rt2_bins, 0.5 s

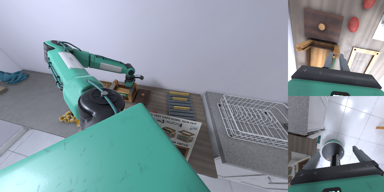R 429 -330 292, 0 0 -100, -34 -94 0, 110. L 318 629 157, 0 0 -100, -70 -71 0, 24. Base. Head 58 48. Camera 95 68 750, 35 57 -75, 85 -53 0

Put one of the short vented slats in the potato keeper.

0 128 128 128 128 128 128 0 183 74 126 128 128 133 200 128 128 128 128 128
